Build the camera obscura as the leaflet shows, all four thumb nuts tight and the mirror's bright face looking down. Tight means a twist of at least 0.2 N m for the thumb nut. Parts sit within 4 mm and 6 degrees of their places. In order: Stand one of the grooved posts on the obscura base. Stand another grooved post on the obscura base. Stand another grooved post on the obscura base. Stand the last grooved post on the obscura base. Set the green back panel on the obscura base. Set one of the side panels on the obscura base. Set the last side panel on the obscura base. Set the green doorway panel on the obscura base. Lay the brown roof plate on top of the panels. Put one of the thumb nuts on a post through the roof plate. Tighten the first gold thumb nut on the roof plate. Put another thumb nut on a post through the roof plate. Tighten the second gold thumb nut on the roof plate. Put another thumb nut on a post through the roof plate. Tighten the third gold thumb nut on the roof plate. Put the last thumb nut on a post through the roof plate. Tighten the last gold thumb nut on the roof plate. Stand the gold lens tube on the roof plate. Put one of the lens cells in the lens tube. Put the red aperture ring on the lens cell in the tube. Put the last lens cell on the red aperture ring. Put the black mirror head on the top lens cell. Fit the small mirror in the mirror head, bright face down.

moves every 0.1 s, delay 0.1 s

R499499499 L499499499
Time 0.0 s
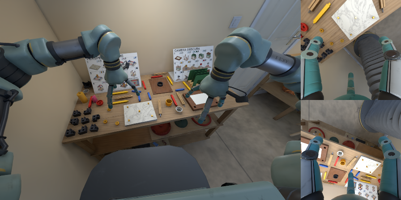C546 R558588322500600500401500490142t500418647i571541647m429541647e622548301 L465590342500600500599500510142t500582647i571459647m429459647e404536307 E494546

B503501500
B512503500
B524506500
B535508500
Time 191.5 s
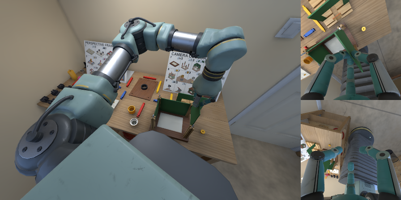C550 R633574234476596517442500418049t500467647i528516647m472516646e612506163 L554593319508600501595492471001t500510647i505495645m494495646e487537351 E535550

L498544498
L499545499
L499545499
L500539499
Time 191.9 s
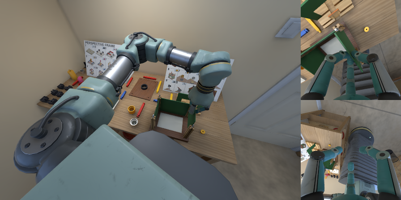C550 R633574234476596517442500418049t500467647i528516647m472516646e612506163 L554608318508600501595492471001t500510647i505495645m494495646e488548352 E535550

L499531499t500491496i492506495m509507494
L499518499t500497498i497502498m503502498
Lt500501500i501500500m499500500
Lt500502500i502499500m498499500
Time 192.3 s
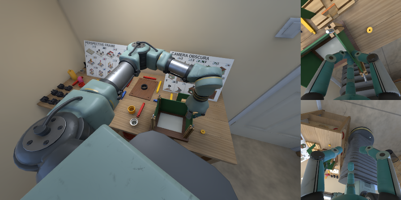C550 R633574234476596517442500418049t500467647i528516647m472516646e612506163 L554617318508600501595492471002t500511647i506495645m494495646e488555353 E535550

Lt500503500i503498500m497498500
Lt500504500i503498500m497498500
Lt500508499i509496500m491496500
Lt500506500i508497501
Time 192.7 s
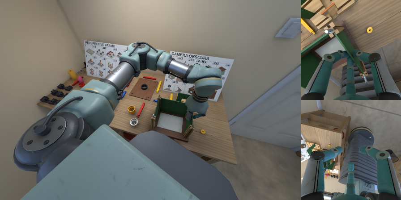C550 R633574234476596517442500418049t500467647i528516647m472516646e612506163 L554618318508600501595492470008t500514647i508493645m491493646e488556353 E535550

hold
Li503499501
L498498500i502500501
L498492500
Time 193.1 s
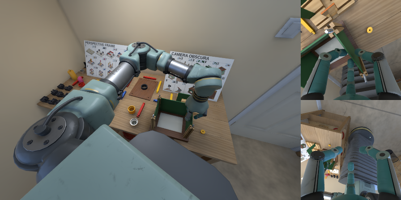C550 R633574234476596517442500418049t500467647i528516647m472516646e612506163 L554618318508600501595492471023t500520647i516490646m483490646e488556353 E535550

L498484500
L499473499
L500465500500498500500t500499499i499500499
L503462506500492500500t500495498i495503498m504503498
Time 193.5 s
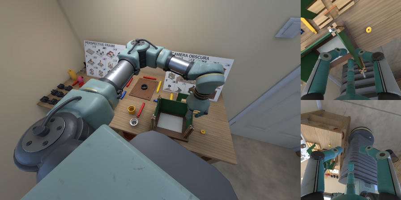C550 R633574234476596517442500418049t500467647i528516647m472516646e612506163 L554613318509600501595492471024t500520647i517490647m483490646e488553353 E535550

L507464513500483500500t500498500i499501500m501501500
L511472521500473500500t500497499i496502498m504503498
L514480527500466500500t500494497i492505496m508505496
L515488530499462500500t500501501i501499501m499500501
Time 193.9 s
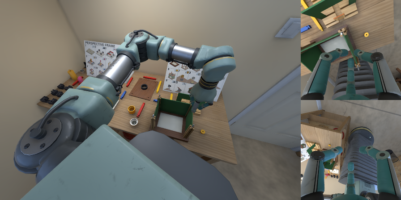C550 R633574234476596517442500418049t500467647i528516647m472516646e612506163 L557603323508600502599492490016t500517646i514492645m486492645e488546352 E535550

L515493531499461500500
L513497531499460501500t500504502
L512500531498460501500
L510502532498460501500
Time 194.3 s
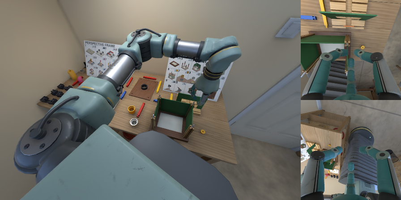C550 R633574234476596517442500418049t500467647i528516647m472516646e612506163 L561600331506600504596493528018t500518647i515492646m485492646e491545351 E535550

L510504532498460501500e510512497
L509507533498461501500
L508510532497461501500
L506514533497461501500
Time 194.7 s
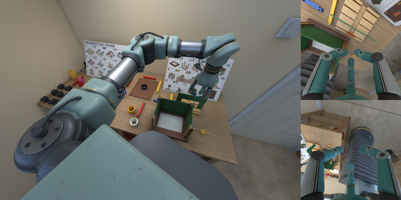C550 R633574234476596517442500418049t500467647i528516647m472516646e612506163 L565602343503600503570496571020t500518646i515491647m484491646e493548350 E535550

L503519531497462501500
L501521526498469501500
L499520519499478501500
L499515511500487500500
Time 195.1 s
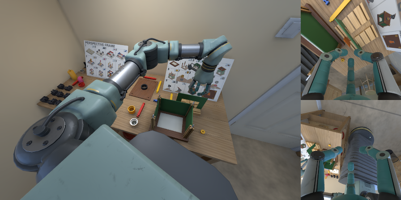C550 R633574234476596517442500418049t500467647i528516647m472516646e612506163 L567609353500600500537500593020t500518646i515491647m484491646e496553349 E535550

L499509505
hold
L498500500500499500500
L498499500
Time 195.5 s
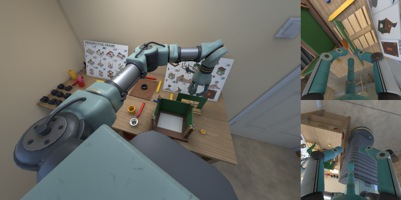C550 R633574234476596517442500418049t500467647i528516647m472516646e612506163 L567612355500600500529500596020t500518646i515491647m484491646e496556349 E535550

hold
hold
L499506500500499500500
L499513500
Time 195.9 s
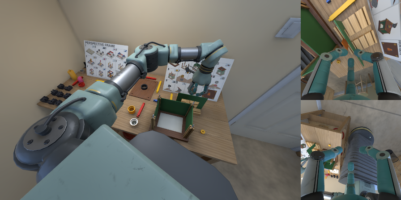C550 R633574234476596517442500418049t500467647i528516647m472516646e612506163 L567612355500600500529500596020t500518646i515491647m484491646e496556349 E535550

L499520501
L498522500
L498519500
L498514499
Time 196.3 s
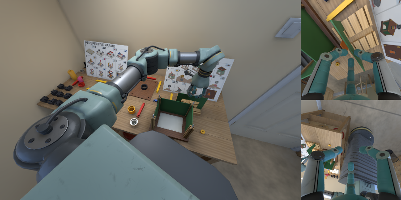C550 R633574234476596517442500418049t500467647i528516647m472516646e612506163 L567618355500600500528500596020t500518646i515491647m484491646e496559349 E535550

L498508499
L499504499
L499501500
hold
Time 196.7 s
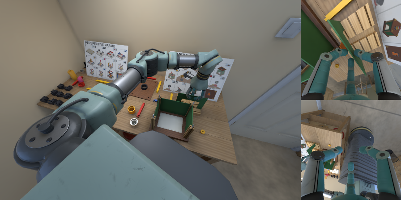C550 R633574234476596517442500418049t500467647i528516647m472516646e612506163 L567622355500600500528500596020t500518646i515491647m484491646e496562349 E535550

hold
Lt500496500i496502500m503502500
Lt500495500i496503500m504502500
Lt500495500i495503500m504502500
Lt500495500i495503500m504502500
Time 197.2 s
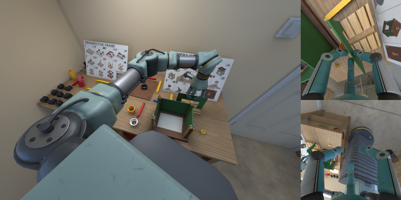C550 R633574234476596517442500418049t500467647i528516647m472516646e612506163 L567622355500600500528500596014t500515647i513492647m486492647e496562349 E535550

Lt500495500i495503500m504502500
Lt500499500i497502500m504502500
Lt500501500i500501499m505503500
L498496499m505503500
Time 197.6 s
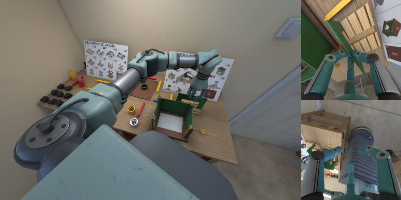C550 R633574234476596517442500418049t500467647i528516647m472516646e612506163 L567622355500600500528500596007t500511647i509494648m490494647e496562349 E535550

L498491499i501500499m505504499
L498481499t500495498i495503498m504503497
L499469500t500490496i490506495m508505494
L500455500t500487493i485509491m511507491
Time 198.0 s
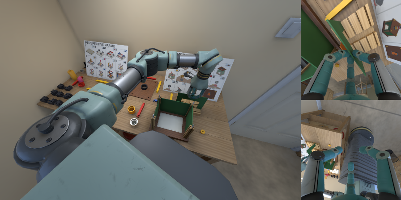C550 R633574234476596517442500418049t500467647i528516647m472516646e612506163 L567620355500600500528500596004t500513647i509495646m494496647e496561349 E535550

L500444500m512508492
L499436500t500488494m512508492
L498435500
L498440499
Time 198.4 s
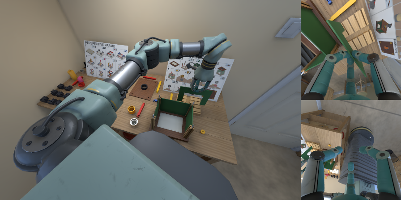C550 R633574234476596517442500418049t500467647i528516647m472516646e612506163 L567604355500600500528500596001t500511646i506496646m494496646e497550349 E535550

L498449498
L498463498
L498476499
L498487500
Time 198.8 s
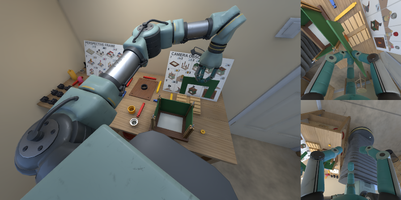C550 R633574234476596517442500418049t500467647i528516647m472516646e612506163 L567587355500600500528500596001t500511647i506496646m494496646e497538347 E535550

Le504501498
hold
hold
hold
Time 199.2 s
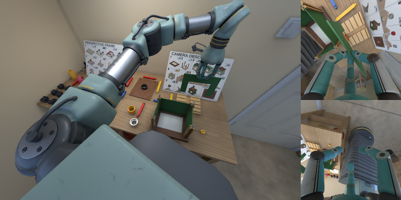C550 R633574234476596517442500418049t500467647i528516647m472516646e612506163 L567584355500600500528500596001t500511647i506496646m494496646e498537346 E535550

hold
L493492493
L487485486
L477474475501499500500
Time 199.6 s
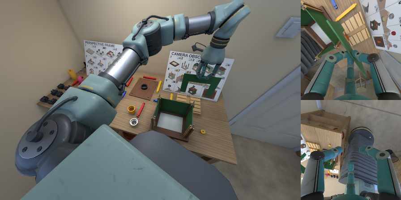C550 R633573234476596517442500418049t500467647i528516647m472516646e612505163 L566583354500600500528500596001t500511647i506496646m494496646e498537346 E535550

L468469466
L463469459502500500500
L460473457
L458481455502500501500
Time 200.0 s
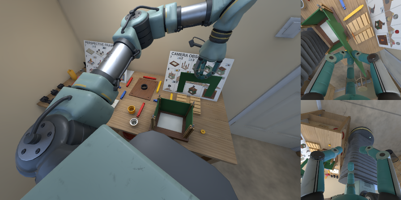C550 R633573234476596517442500418049t500467647i528516647m472516646e612506163 L557574344500600502528498596001t500511647i506496646m494496646e490532348 E535550

L456488454502500502500
L454496450502500502500e482503506
L455501448e487508506
L457505447501500501500e493513506
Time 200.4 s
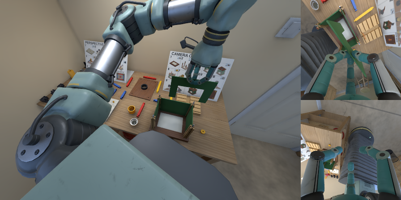C550 R633573234476596517442500418049t500467647i528516647m472516646e612506163 L544570329499600505528496596001t500511647i506496646m494496646e481529350 E535550

L459507448501500501500e500513504
L462508453
L466508459
L474508473499500499500
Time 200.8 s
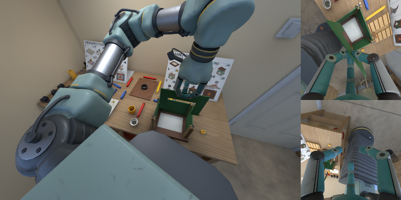C550 R633574234476596517442500418049t500467647i528516647m472516646e612506163 L531573313499600507528494596001t500511647i506496646m494496646e480533352 E535550

L482507486498500497500
L489506496498500496500
L493505500498500496500
hold
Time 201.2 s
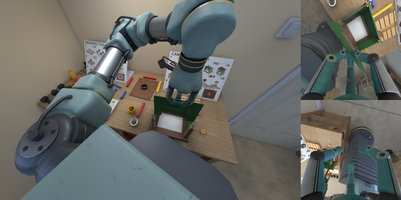C550 R633574234476596517442500418049t500467647i528516647m472516646e613506163 L526576308502600505528495596001t500511647i506496646m494496646e479537353 E535550

hold
hold
hold
hold
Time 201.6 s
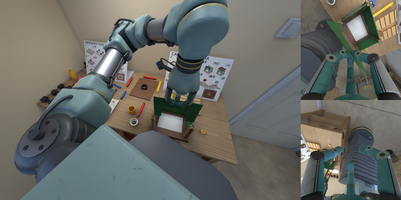C550 R633574234476596517442500418049t500467647i528516647m472516646e613506163 L525576308503600504528495596001t500511647i506496646m494496646e478539354 E535550

L498499500
hold
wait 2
L499500498
L500503498501501501500
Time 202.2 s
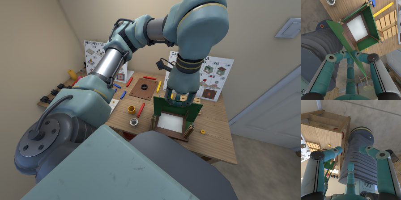C550 R633574234476596517442500418049t500467647i528516647m472516646e613506163 L525576308503600504528495596001t500511647i506496646m494496646e478539354 E535550

L500508498
L500513499
L500515499500500500500
L501516500
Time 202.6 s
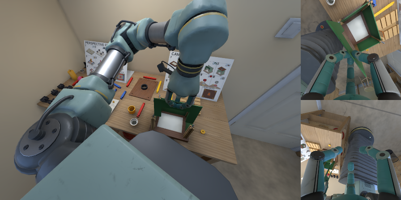C550 R633574234476596517442500418049t500467647i528516647m472516646e612506163 L526579308502600505528494596001t500511647i506496646m494496646e479540354 E535550

L500513500
L500510499
L499505498
L498502496
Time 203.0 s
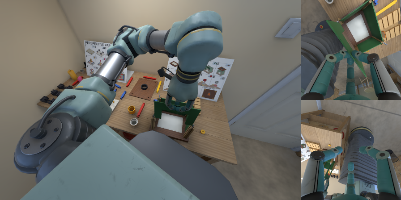C550 R633574234476596517442500418049t500467647i528516647m472516646e613506163 L526584308502600505528495596001t500511647i506496646m494496646e479544354 E535550

L498500496
hold
L496501500
L495502502
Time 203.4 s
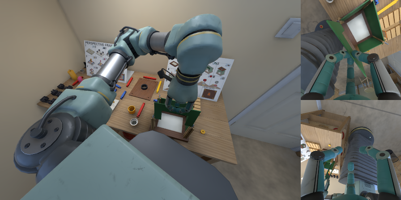C550 R633574234476596517442500418049t500467647i528516647m472516646e612506163 L526584307502600505528495596001t500511647i506496645m494496646e480545354 E535550

L496503503500500502500
L499503502
L500502500501500503500
L500502498
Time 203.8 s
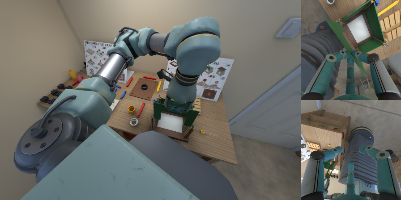C550 R633574234476596517442500418049t500467647i528516647m472516646e613506163 L526585308501600505528495596001t500511647i506496646m494496646e480545354 E535550

L500502498
L500502499500500501500
L501503500500500502500
L502503500501500502500
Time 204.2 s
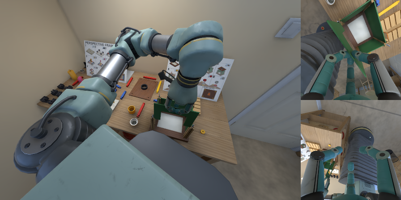C550 R633574234476596517442500418049t500467647i528516647m472516646e612506163 L526586307499600506529495596001t500511647i506496646m494496646e481545354 E535550

hold
hold
hold
hold
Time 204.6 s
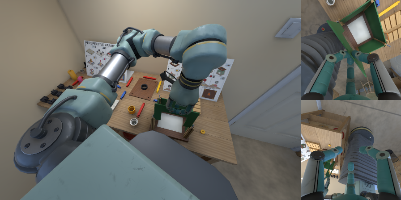C550 R633574234476596517442500418049t500467647i528516647m472516646e612506163 L527587307497600507529495596001t500511647i506496646m494496646e482545354 E535550

L499506499
L499514499
L499527500
L499537500
L499544501
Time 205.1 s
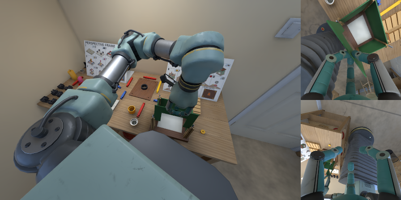C550 R633574234476596517442500418049t500467647i528516647m472516646e612506163 L527591307497600507529494596001t500511647i506496645m494496646e483548354 E535550

L499546501
L500545501e496536501
L500543499e498535499
L500536498
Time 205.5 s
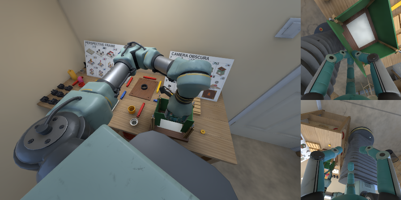C550 R633574234476596517442500418049t500467647i528516647m472516646e612506163 L527606308497600506529495596001t500511647i506496645m494496646e482558354 E535550

L499528498500500500500t500491496i491506494m509506494
L499516499t500497498i497502498m503502498
Lt500501500i501500500m499500500
Lt500502500i502499500m498499500
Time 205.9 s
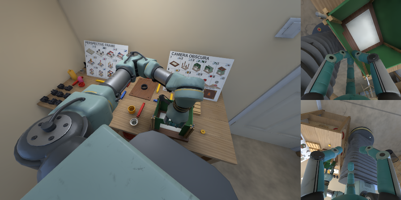C550 R633574234476596517442500418049t500467647i528516647m472516646e612506163 L528617307497600506529495596002t500511647i506495646m494496646e482566354 E535550

Lt500503500i503499500m497498500
Lt500504500i504498500m496498500
Lt500508499i508496500m491495500
Lt500505500i508496501
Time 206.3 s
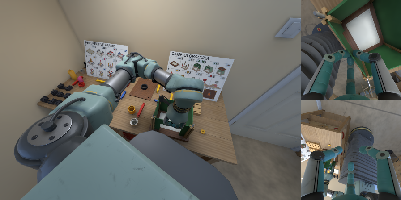C550 R633574234476596517442500418049t500467647i528516647m472516646e612506163 L528617307497600506529495596008t500515647i509494646m491494646e481567354 E535550

hold
hold
hold
L499493499m499500500
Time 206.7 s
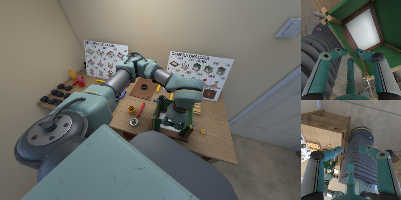C550 R633574234476596517442500418049t500467647i528516647m472516646e612506163 L528617307497600506529495596023t500520647i516490647m484490646e481567354 E535550

L499485499
L499473498
L498464501
L495462515
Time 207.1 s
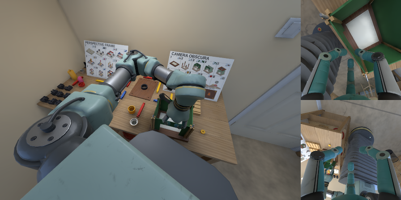C550 R633574234476596517442500418049t500467647i528516647m472516646e612506163 L528612307497600506529495596024t500520647i517490647m483490646e482564354 E535550

L492465533t500504499i504498500m496498500
L488472552t500512499i511494500m489494500
L486477564499500499500t500520500i518490500m482490501
L485483570m485492500
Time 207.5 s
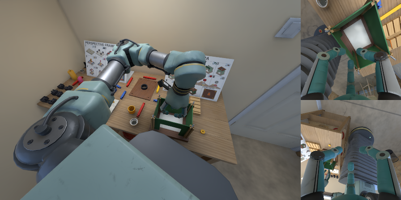C550 R633574234476596517442500418049t500467647i528516647m472516646e612506163 L525602318497600506529495596038t500528646i523487647m477486646e475555356 E535550

L485488572498500499500
L485495573
L484503573498499499500
L481511571
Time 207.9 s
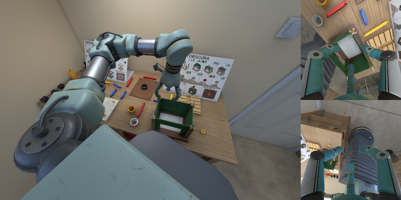C550 R633574234476596517442500418049t500467647i528516647m472516646e613506163 L521598341498600504529497596065t500541647i535480647m465480646e457550357 E535550

L477518568499499499500
L473523564499500499500
L471526562
L470529560500500499500
